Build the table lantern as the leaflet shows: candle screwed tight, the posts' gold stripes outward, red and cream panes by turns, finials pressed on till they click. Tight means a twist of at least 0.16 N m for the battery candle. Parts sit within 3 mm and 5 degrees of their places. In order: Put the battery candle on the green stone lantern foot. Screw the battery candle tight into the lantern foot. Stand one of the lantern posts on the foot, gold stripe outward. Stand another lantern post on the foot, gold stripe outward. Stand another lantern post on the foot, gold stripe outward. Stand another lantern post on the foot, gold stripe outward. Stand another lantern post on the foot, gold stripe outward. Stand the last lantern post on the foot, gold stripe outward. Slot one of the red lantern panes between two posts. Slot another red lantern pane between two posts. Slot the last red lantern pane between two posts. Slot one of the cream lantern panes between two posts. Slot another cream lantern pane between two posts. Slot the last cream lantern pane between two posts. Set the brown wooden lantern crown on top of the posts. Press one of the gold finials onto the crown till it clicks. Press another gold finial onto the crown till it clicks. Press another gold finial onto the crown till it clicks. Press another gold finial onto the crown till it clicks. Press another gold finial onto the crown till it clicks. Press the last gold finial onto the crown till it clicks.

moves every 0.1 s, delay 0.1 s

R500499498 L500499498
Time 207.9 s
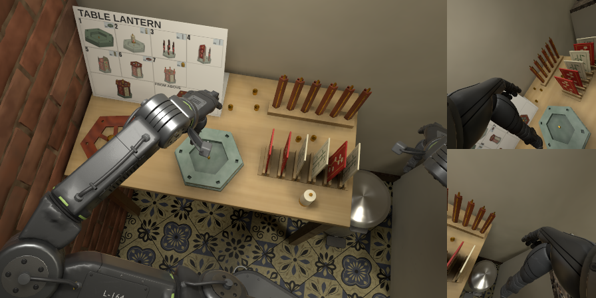C569 R601684318500600500553500585080t513490603i518589604m503589605r489590602l476588586e632641235 L488680333500600500447500415081t513510603i518411604m503410605r489410602l476412586e426640258

R500498498 L500497498
R500493498e499494501 L500493498e500494501
R500486499e500487501 L501486499e500487501
R500478499e500479501 L501478499e500478502
R501471498e500473501 L501471498e500473502
R501465498e499469500 L500465498e500470501
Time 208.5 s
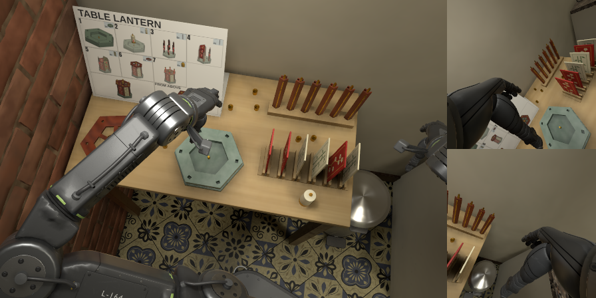C569 R601681318500600500553500585080t513490603i518589604m503589605r489590602l476588586e632638235 L488676333500600500447500415081t513510603i518411604m503410605r489410602l476412586e426637258

R501464498e499468500 L500464498e501470501
R500466498e499470500 L500465498e501470501
R500468498e499471501 L500468498e500471501
R500469499e499471501 L500469499e500471501
R501471499e500471501 L501471499e500471501
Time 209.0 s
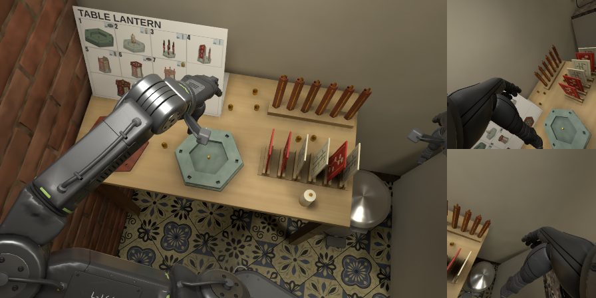C569 R601667318500600500553500585080t513490603i518589604m503589605r489590602l476588586e632624235 L488662333500600500447500415081t513510603i518411604m503410605r489410602l476412586e426623258

R501471499e500471501 L501471499e500471501
R501471498e500471501 L501470498e500471501
R500471498e500471501 L500470498e500471501
R500470498e500471501 L500469498e500470501
R500469498e500470501 L500469498e500470501
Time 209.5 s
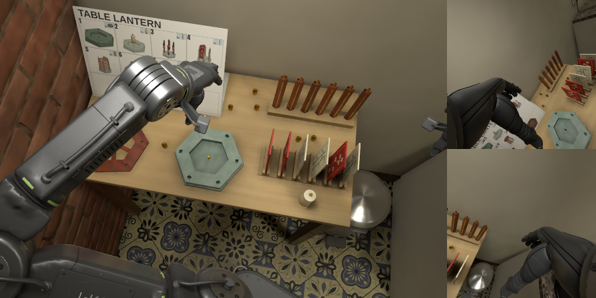C569 R601656318500600500553500585080t513490603i518589604m503589605r489590602l476588586e632612235 L488651333500600500447500415081t513510603i518411604m503410605r489410602l476412586e426612258

R500468498e499470501 L500468498e500469501
R500469498e499470501 L500469498e500470501
R501471498e500471501 L501470498e500470501
R501475498e500472501 L501475498e500470501
R501482498e500479501 L501482498e500477501
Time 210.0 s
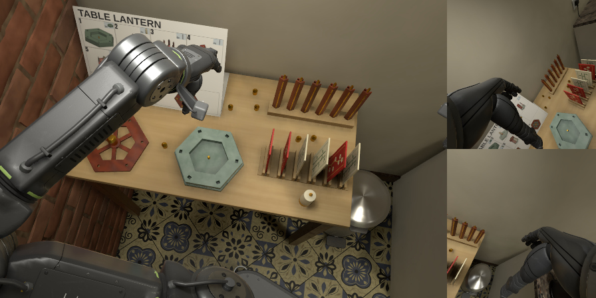C569 R601645318500600500553500585080t513490603i518589604m503589605r489590602l476588586e632601235 L488640333500600500447500415081t513510603i518411604m503410605r489410602l476412586e426600258

hold
L500495498
hold
hold
hold
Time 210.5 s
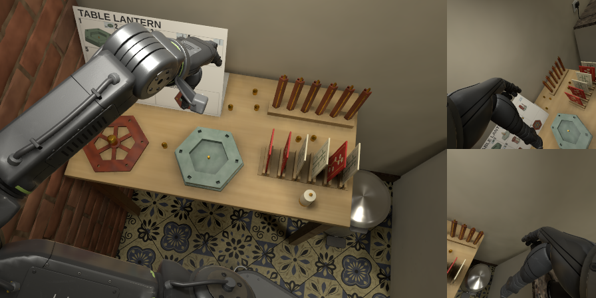C569 R601641318500600500553500585080t513490603i518589604m503589605r489590602l476588586e632598235 L488636333500600500447500415081t513510603i518411604m503410605r489410602l476412586e426596258

R498506494502497500500e502498497
R496516490503494499500e507500494
R494531483505490498500
R492543477507486497500
R490554471509482497500
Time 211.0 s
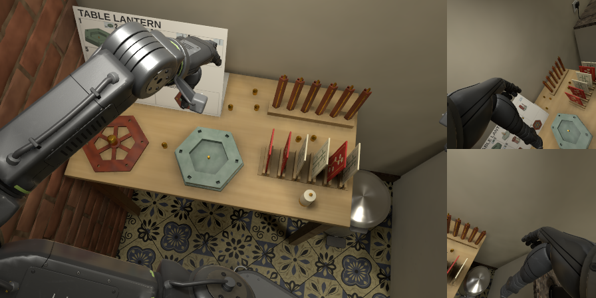C569 R600647316502600503547496588080t513490603i518589604m503589605r489590602l476588586e634598233 L488636333500600500447500415081t513510603i518411604m503410605r489410602l476412586e426596258

R489561468511480497500
R488565466511478498500e526535484
R487567465511478499500
R486567464511478500500
R486567464512477500500
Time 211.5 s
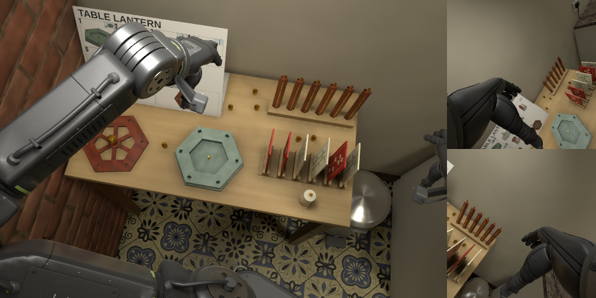C569 R595674304503598519519480596080t513490603i518589604m503590605r489590602l476588586e646613226 L488636333500600500447500415081t513510603i518411604m503410605r489410602l476412586e426596258

R486567465512477501500e522557478
R487566465512477501500
R487564466511479502500
R488560468510480502500
R491551473509483502500e507549472
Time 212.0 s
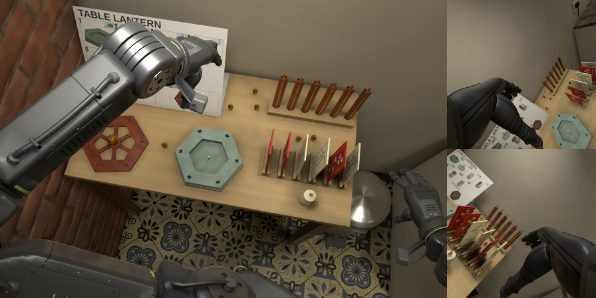C569 R589698292494594534491466594080t513490603i518589604m503590605r489590602l476588586e653636217 L488636333500600500447500415081t513510603i518411604m503410605r489410602l476412586e425596258

R494539479507487502500e504536477
R497525486
R498513492502496501500
hold
R500501498
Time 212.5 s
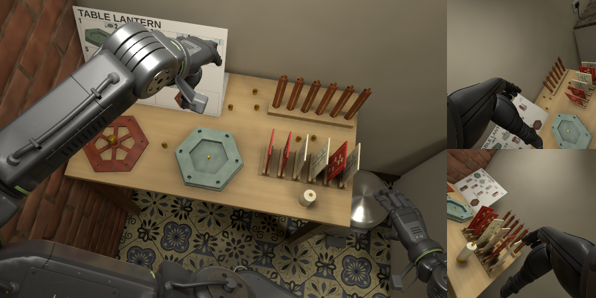C569 R587709287489592538481460590080t513490603i518589604m503590605r489590602l476588586e654645211 L488636333500600500447500415081t513510603i518411604m503410605r489410602l476412586e426596258

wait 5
R500498499
hold
hold
hold
hold
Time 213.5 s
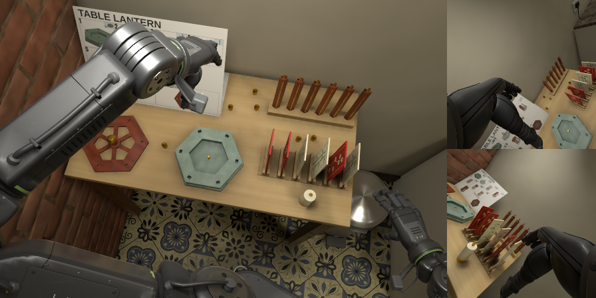C569 R587709287488592538481460590080t513490603i518589604m503590605r489590602l476588586e654645211 L488636333500600500447500415081t513510603i518411604m503410605r489410602l476412586e426596258

B500504502
B502514508
B503528516
B504540522
B504547526
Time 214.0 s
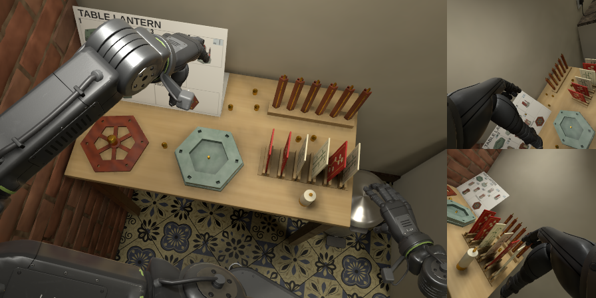C569 R577709294486591538478460589080t513490603i518589604m503590605r489590602l476588586e645645222 L476636337499600500450500413081t513510603i518411604m503410605r489410602l476412586e415596260

R495499501 B505547526
B504540522
B503527515
B501512507
hold
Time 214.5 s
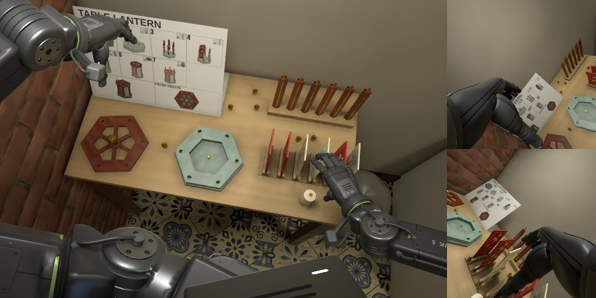C569 R554708309485592537471461587080t513490603i518589604m503590605r489590602l476588586e630645239 L450637345501600500456500410081t513510603i518411604m503410605r489410602l476412586e398596262

hold
hold
hold
hold
hold
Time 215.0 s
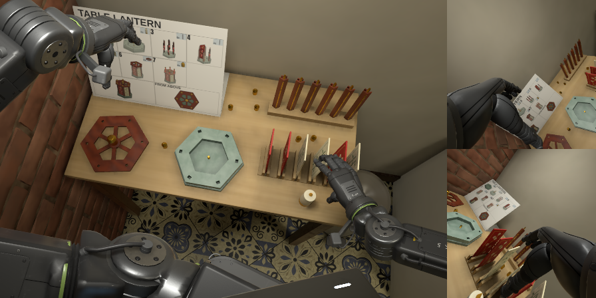C569 R556709308484592537472460587080t513490603i518589604m503590605r489590602l476588586e630645239 L452636344500600500456500410081t513510603i518411604m503410605r489410602l476412586e398596263

hold
hold
hold
hold
hold
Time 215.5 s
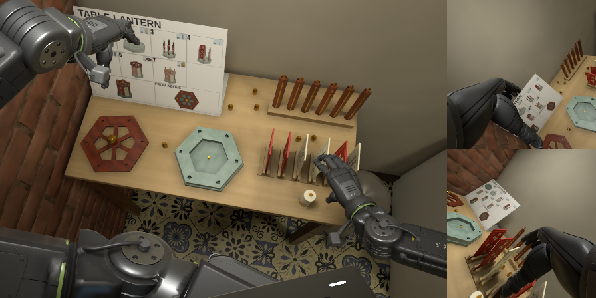C569 R556708308484592537472460587080t513490603i518589604m503590605r489590602l476588586e630645239 L452636344500600500456500410081t513510603i518411604m503410605r489410602l476412586e398596263

hold
Lr500501500
Li501500500m501500500r500517501l501507503
Li502500500r501544490l503531505
Lm502500500r502553464l506551489
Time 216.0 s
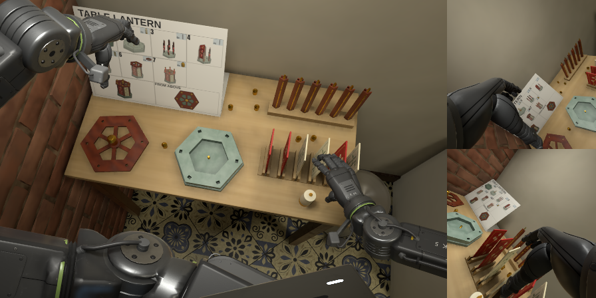C569 R556708308484592537472460587080t513490603i518589604m503590605r489590602l476588586e630645239 L452636344500600500456500410081t513510603i519411604m504410605r490430602l477423590e398596263

Lr502537456l505546464
Ll505523461
Lr501501488
Ll500500494
R502498499 L502500498t500498501i500505501m500503500r500499496l500500497
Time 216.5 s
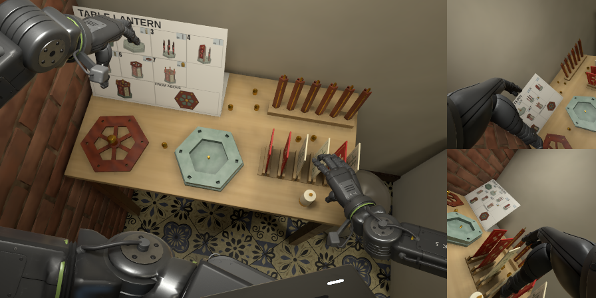C569 R556708308484592537472460587080t513490603i518589604m503590605r489590602l476588586e630645239 L452636344500600500456500410081t513511603i520411604m505410605r492467559l482468552e398596263

R508493499498502500500 L508505497500503500500t500492501i500511501m500508500
R518485499494503500500 L516512495500506500500t500489501i500514501m500512500l500499498
R532474499489506501500 L528522493500512500500t500488501i500512500m500512500
R545463499485508501500 L539531490500517500500t500488500i500504500m500512500
R553456499483510502500 L549539488500521500500t500495500i500504500m500505500
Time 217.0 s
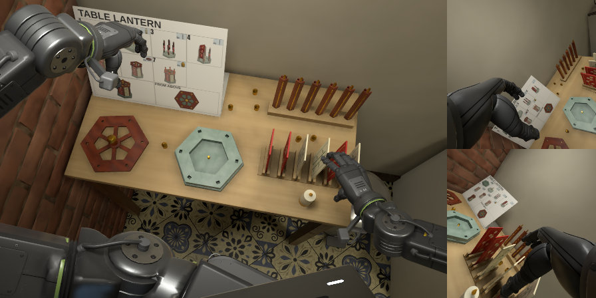C569 R564703308486595529476468592080t513490603i518589604m503590605r489590602l476588586e633635236 L459642343500600500448500415058t513497605i520427605m505425605r492466555l482467550e397598267

R556453499482511502500e507433473 L556544487500523500500t500496500i500503500m500505500
R549458499484510502500e504446474 L559547486500524499500t500497500i500502500m500502500
R538466499487508502500e502460478 L560549485500524499500t500488499i500505500m500506499r500500498l500500499
R524477499e500476486 L560550484500522499500t499500500i501500500m500501500r500501500l500500501
L558550483500518499500t500492499i500505499m500505499r500500499l500500499
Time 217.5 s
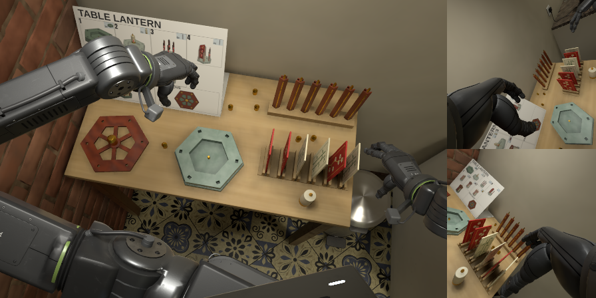C569 R581688307485598512488486598080t513490603i518589604m503590605r489590602l476588586e635616227 L481660338499600499424499435043t513487604i520431606m505432605r492466554l482467549e399612286

L556550482t500504500i500499500m500498501r500500501l500500501e528629552
R502498500499500500500 L555550481501505498500m500498500e538613541
L556549479501502499500e543583534
L558549476m500499500e545558531
L559549475e545545529
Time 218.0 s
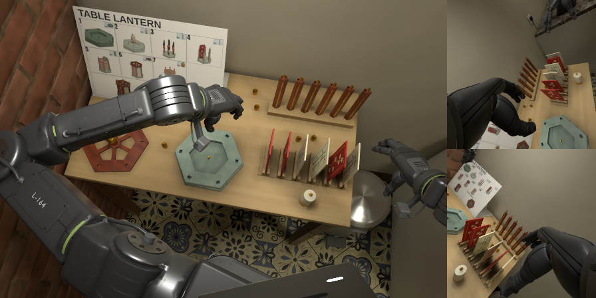C569 R582687307485598511489488599080t513490603i518589604m503590605r489590602l476588586e634615226 L502680331500600499418499443048t513491604i520431606m505430605r492466555l482467550e411652302

L558550476e547539525
L557550476e549539521
L556550476e551541515
L555551475e552537512
R499499498 L555551475e552537507
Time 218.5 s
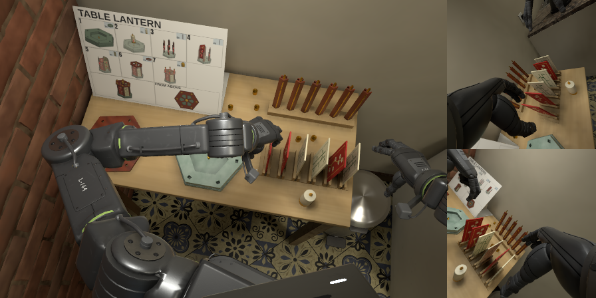C569 R583687307485598511489488599080t513490603i518589604m503590605r489590602l476588586e634614226 L524699322500600499418499443048t513491604i520431606m505430605r492466555l482467550e430668310

L555551474
L555551474
L554551474501501500500
L553551475
L547548477
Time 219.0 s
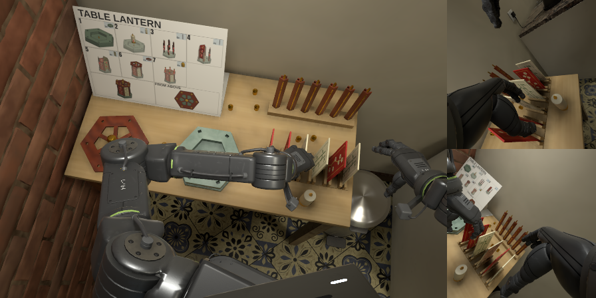C569 R583687307485598511489488599080t513490603i518589604m503590605r489590602l476588586e634614226 L545719313500600500417500444048t513491604i520431606m505430605r492466555l482467550e451682308

L540545480
L528537486
L517529491500500499500
L507519496
L502510498
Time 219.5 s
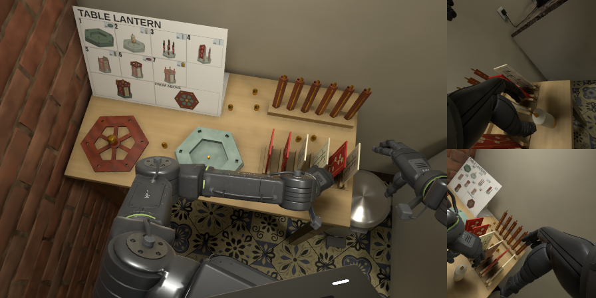C569 R583687307485598511489488599080t513490603i518589604m503590605r489590602l476588586e634614226 L557732307500600500417500444048t513491604i520431606m505430605r492466555l482467550e462689302

hold
hold
hold
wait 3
R497500499 L498499499
hold
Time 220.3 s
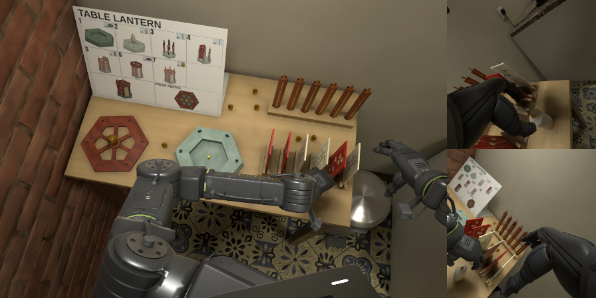C569 R583687307485598511489488599080t513490603i518589604m503590605r489590602l476588586e634615226 L557733307500600500417500444048t513491604i520431606m505430605r492466555l482467550e462690302

L498499499
hold
hold
L498505500
L498512500e499500501
L497522501
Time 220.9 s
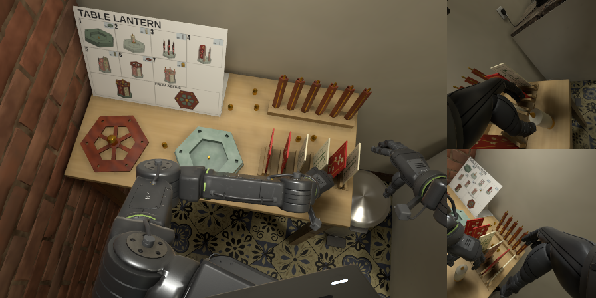C569 R582687307485598511489488599080t513490603i518589604m503590605r489590602l476588586e634615226 L557734307500600500417500444048t513491604i520431606m505430605r492466555l482467550e462690301

L497529501
L497533501
L498533500
L499527500
L499519499
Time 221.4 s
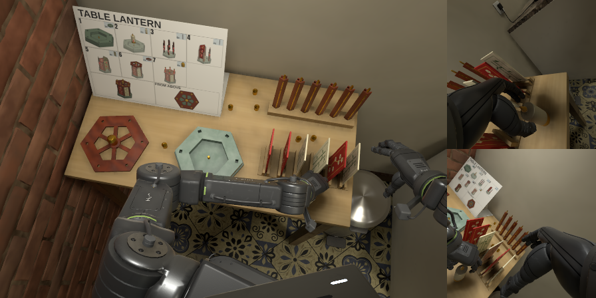C569 R582687307485598511489488599080t513490603i518589604m503590605r489590602l476588586e634615226 L556744308500600500417500444048t513491604i520431606m505430605r492466555l482467550e461691300

L499511499
hold
hold
Lt500497500i500502500m500503500
Lt500494500i500504500m500505500
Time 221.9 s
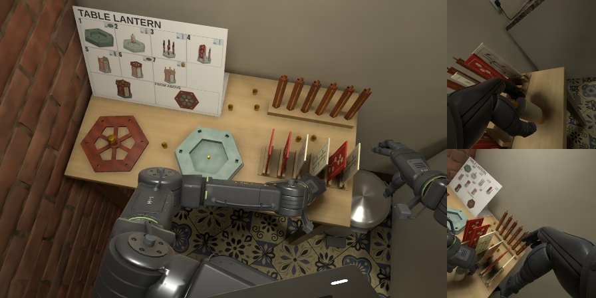C569 R582687307485598511489488599080t513490603i518589604m503590605r489590602l476588586e634615226 L556749308500600500417500444047t513491604i520431606m505431605r492466555l482467550e462693298

Li500505500m500505500
Lt500495500i500505500m500505500
Lt500496500i500505500m500505500
Lt500496500i500506500m500505500
Lt500496500i500506500m500505500
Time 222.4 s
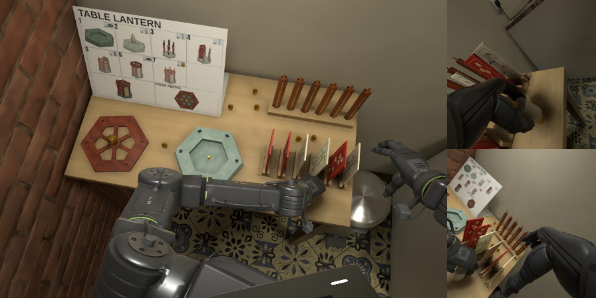C569 R582687307485598511489488599080t513490603i518589604m503590605r489590602l476588586e634615226 L556749308500600500417500444032t513483604i520439606m505439605r492466555l482467550e462693298

Lt500496500i500506500m500505500
Lt500499500i500502500m500501500
Lt500492499i500504499m500503499r500500499l500500499
L499499499t501485497i499507498m500505498r500500497l500500498
L499497499t502481495i499509497m500508497l501500498
L499494500l501500498
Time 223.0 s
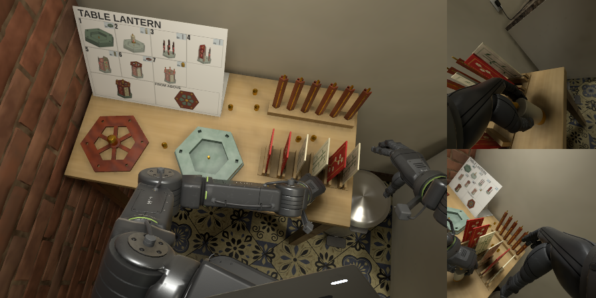C569 R582687307485598511489488599080t513490603i518589604m503590605r489590602l476588586e634615226 L556749307500600500417500444028t512482605i520441606m505441605r492466554l482467549e462693298

L499490500t502481495i499511497m499510497r500500498l501500498
L499487500r500500498
L499484499r500500498l500500498
L499483499
L500485499r500500498l500500498
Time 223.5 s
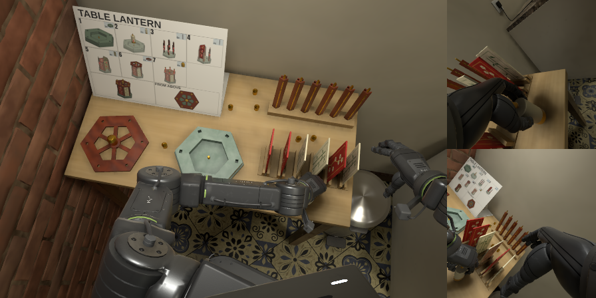C569 R582687307485598511489488599080t513490603i518589604m503590605r489590602l476588586e634615226 L556745308500600500417500444027t513481604i521442605m505442605r492466551l483467546e461692299

L499488500
hold
L499496500i498511498r500499498l500499499
hold
hold
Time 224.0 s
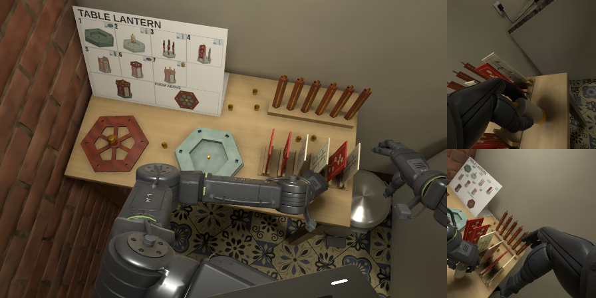C569 R582687307485598511489488599080t513490603i518589604m503590605r489590602l476588586e634615226 L556742308500600500417500444027t513481604i521442606m505442605r492466548l482466544e461691300

hold
L490498498500502500500i498511497m501509497r499499499l500499499
L479497497500505500500
L462496496500509500500e462486508
L448495495500512500500e448478510
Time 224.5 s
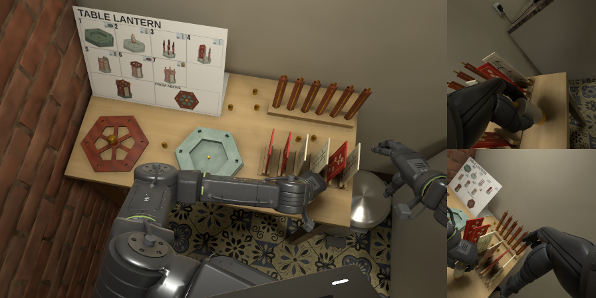C569 R582687307485598511489488599080t513490603i518589604m503590605r489590602l476588586e634615226 L553741307500600500416500446027t513482604i520442606m506442605r491465547l482465543e456690301

L435495495500515500500
L428494495499517500500
L425494501499518500500
L427493508499518500500
L431493521499518500500
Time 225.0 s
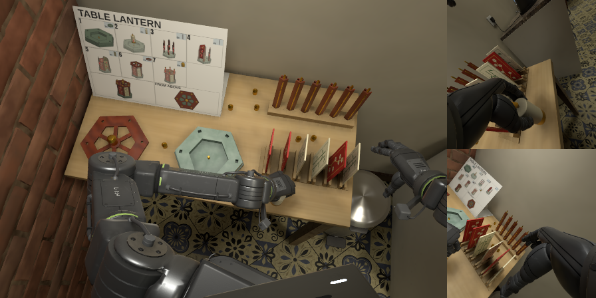C569 R582687307485598511489488599080t513490603i518589604m503590605r489590602l476588586e634615226 L529740307500600500407500464027t513482604i520442606m506442605r491465547l482465543e431676304

L435492533499518500500
L439492543499517500500
L441492551500516500500
L443493556500514500500
L445494557501512500500
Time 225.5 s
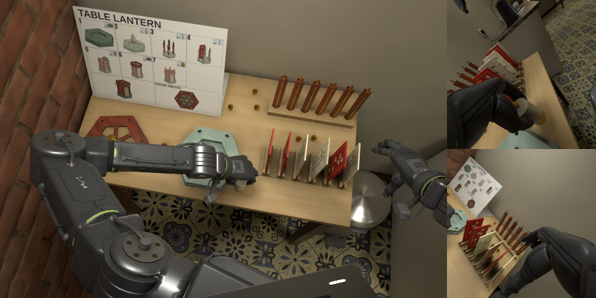C569 R582687307485598511489488599080t513490603i518589604m503590605r489590602l476588586e634615226 L504737320500600499401499488027t513482604i520442606m506442605r491465547l482465543e417655307

L451496553501510499500
L459499545501508499500
L471504532500506499500
L482509520500504499500
L490511510
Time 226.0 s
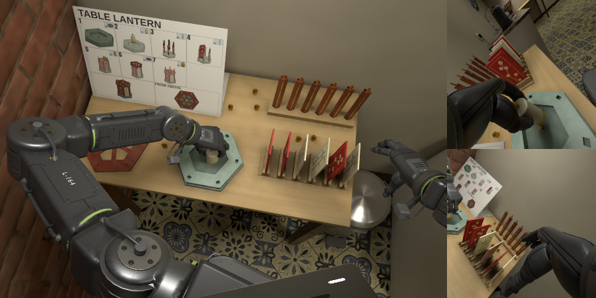C569 R582687307485598511489488599080t513490603i518589604m503590605r489590602l476588586e634615226 L488737338500600500400500500027t513482604i520442606m506442605r491465547l482465543e415651307

L495511504
hold
hold
L500501499
hold
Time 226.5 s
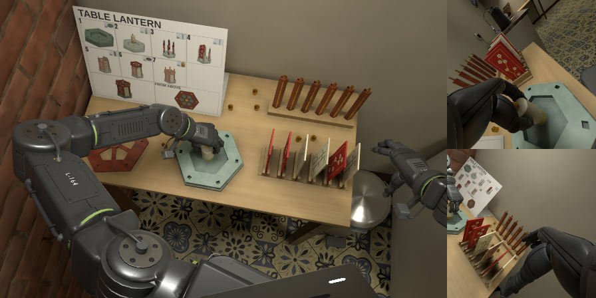C569 R582687307485598511489488599080t513490603i518589604m503590605r489590602l476588586e634615226 L486741340500600499400500501027t513482604i520442606m506442605r491465547l482465543e416652307

hold
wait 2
Lt503481495r500499500
L501499498
L502498498
hold
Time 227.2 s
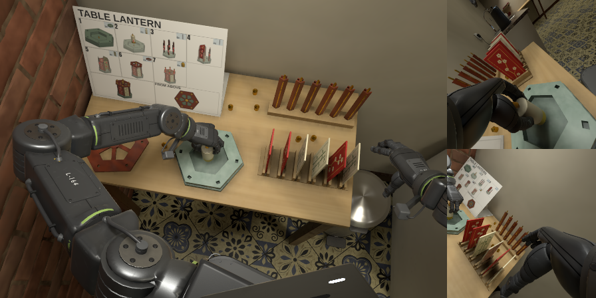C569 R582687307485598511489488599080t513490603i518589604m503590605r489590602l476588586e634615226 L486741340500600500400500501027t514482605i520442606m506442605r491464547l482465543e416653307

hold
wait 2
L500500499
L499502500
L499504500
L499506500
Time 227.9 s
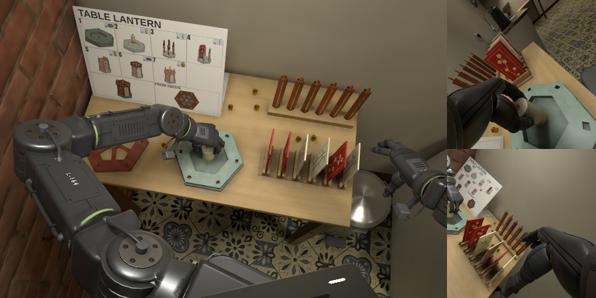C569 R582687307485598511489488599080t513490603i518589604m503590605r489590602l476588586e634615226 L487741340500600500400500501027t514482605i520442606m506442605r491464547l482465543e416653307

L500507500
L500508500
L500507500
L500506499
hold
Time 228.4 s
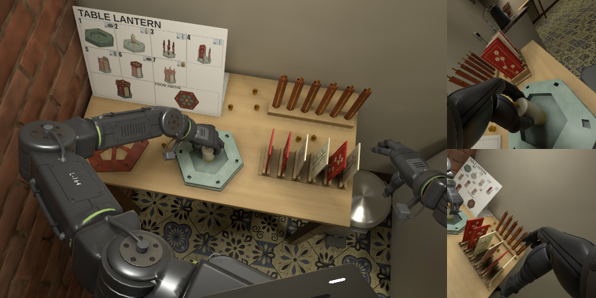C569 R582687307485598511489488599080t513490603i518589604m503590605r489590602l476588586e634615226 L487744341500600499400500501027t514482605i520442606m506442605r491464547l482465543e417655308

hold
hold
L500500499501509500500
L500500499501519500500
L500500499500533500500e517508511
L500500499500544500500t500481495m499508497
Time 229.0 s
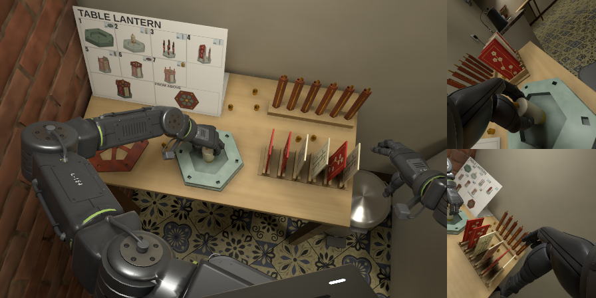C569 R582687307485598511489488599080t513490603i518589604m503590605r489590602l476588586e634615226 L487745341500600500401500512027t514482605i520442606m506442605r491464547l482465543e419656308

L500500499500552500500
L500500499500556500500
L500499499500557500500
L500499499500556500500e542508521
L499499500500549500500
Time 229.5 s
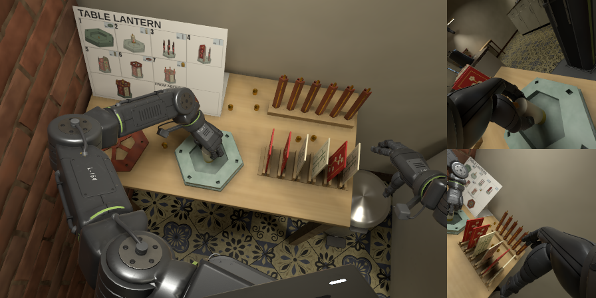C569 R582687307485598511489488599080t513490603i518589604m503590605r489590602l476588586e634615226 L487745341501600500425500566027t514482605i520442606m505443605r491464547l482465543e429660314

L499499500500540501500e533498517
L499499500500526501500
Lt499481495
hold
hold
